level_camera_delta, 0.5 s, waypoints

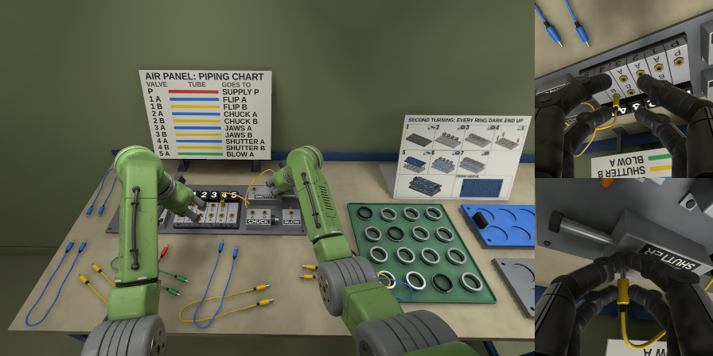R 39 673 608, -23 87 43, -88 0 -47, 0, tips 19 -4 147, 18 7 148, -18 10 147, -18 -13 147. L -213 584 442, 14 94 31, -91 -1 42, 23, tips 18 19 147, 18 -19 146, -18 -19 147, -18 19 147. Base. Head 0 46. Camera 745, 0 72 70, 100 0 0

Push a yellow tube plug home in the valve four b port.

R501502497487500493500t500509496i500487494m500489496r500511496 L499500500t500499500i500500500m500501500r500499500 B500499500
